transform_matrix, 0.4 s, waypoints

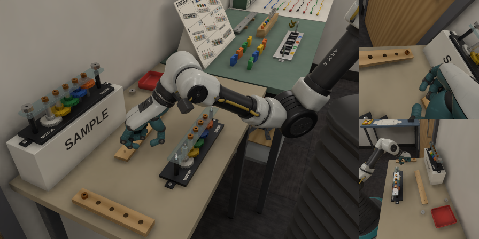R 524 -276 97, -1 0 -100, 100 -8 -1, 14, tips 17 27 106, 18 67 108, 6 43 74, -10 40 66, -21 39 59. Base. Camera 605 302 608, -23 -77 -59, -96 28 0
matrix: 0.077 0.997 -0.010 0.524 0.997 -0.077 0.003 -0.276 0.002 -0.011 -1.000 0.097; gripper: 0.014; thumb: 0.017 0.027 0.106; index: 0.018 0.067 0.108; middle: 0.006 0.043 0.074; ring: -0.010 0.040 0.066; little: -0.021 0.039 0.059
base: 0.000 0.000 0.000

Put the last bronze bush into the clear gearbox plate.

matrix: 0.078 0.997 -0.003 0.657 0.997 -0.078 0.000 -0.241 -0.001 -0.003 -1.000 0.073; index: 0.018 0.068 0.108; ring: -0.010 0.040 0.065
base: 0.000 0.000 0.001
